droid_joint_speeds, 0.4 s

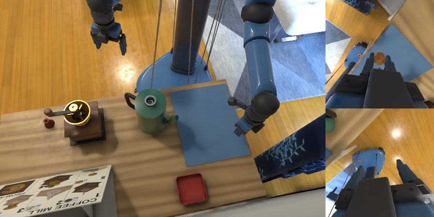R joints 6 -11 121 0 -110 -5, 357 -243 969, 0 0 -100, 0 -100 0, 94. L joints 15 14 74 0 -87 41, 502 327 863, 0 0 -100, 83 -56 0, 33. Torso joints 817. Base. Camera 897 102 1739, -41 -9 -91, -28 96 2

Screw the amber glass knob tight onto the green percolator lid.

[0.00, 0.00, 0.00, 0.00, 0.00, 0.00, 0.00, 0.00, -0.01, 0.03, 0.00, -0.03, 0.00, 1.00, 0.000, 0.000, 0.000, 0.000]
